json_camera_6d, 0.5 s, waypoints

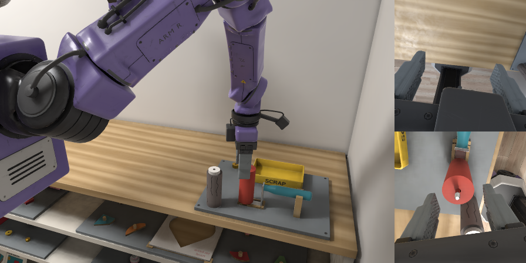R 117 90 818, 1 91 42, -3 42 -91, 62. L -209 -277 982, 0 91 42, 92 16 -37, 94. Base. Camera 537, -1 -91 -42
{"right": {"position": [0.117, 0.090, 0.818], "rotation": [0.999, 0.009, -0.033, -0.033, 0.419, -0.907], "gripper": 0.062}, "left": {"position": [-0.209, -0.277, 0.982], "rotation": [0.402, -0.383, 0.831, 0.915, 0.165, -0.367], "gripper": 0.094}, "base": [0.000, 0.000, 0.000]}

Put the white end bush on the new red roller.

{"right": {"position": [0.045, 0.075, 0.805], "rotation": [0.970, 0.095, -0.222, -0.241, 0.404, -0.882], "gripper": 0.062}, "left": {"position": [-0.210, -0.277, 0.982], "rotation": [0.402, -0.384, 0.831, 0.915, 0.164, -0.367], "gripper": 0.094}, "base": [0.000, 0.000, 0.000]}
